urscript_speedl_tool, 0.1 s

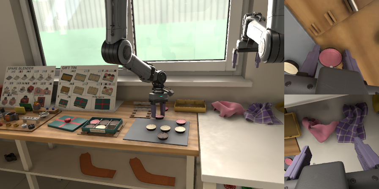R 502 214 972, 4 98 17, 97 0 -23, 94. L 60 467 981, -5 98 -18, 85 14 51, 50. Base. Camera 488, -2 33 94, 100 6 0

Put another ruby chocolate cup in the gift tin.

speedl(in_tool([0.000, 0.000, 0.000, 0.00, 0.00, 0.00]), a=5) # right
rq_move(0) # right
speedl(in_tool([-0.009, -0.022, -0.086, 0.00, 0.00, 0.00]), a=5) # left
rq_move(129) # left
set_base([0.000, 0.000, 0.00])
